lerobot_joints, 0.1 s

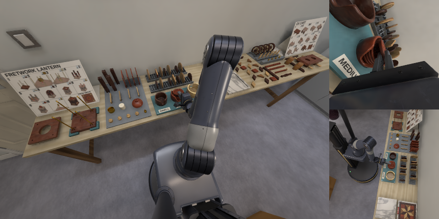R joints 23 49 128 -30 -69 -88, 496 -68 885, 94 11 -31, 31 4 95, 8. Torso joints 474. Base. Head -12 57. Camera 9 139 1486, 53 -11 -84, -20 -98 0
{"j1.pos": 22.6, "j2.pos": 49.0, "j3.pos": 127.9, "j4.pos": -30.1, "j5.pos": -69.4, "j6.pos": -88.4, "grip.pos": 7, "t1.pos": 474.3, "forward.pos": 0.0, "left.pos": 0.0, "turn_left.pos": 0.0, "pan.pos": -11.6, "tilt.pos": 57.3}

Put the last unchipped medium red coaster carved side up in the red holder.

{"j1.pos": 22.6, "j2.pos": 48.8, "j3.pos": 127.9, "j4.pos": -30.0, "j5.pos": -69.2, "j6.pos": -88.3, "grip.pos": 21, "t1.pos": 474.3, "forward.pos": 0.2, "left.pos": 0.0, "turn_left.pos": 0.0, "pan.pos": -11.6, "tilt.pos": 57.3}
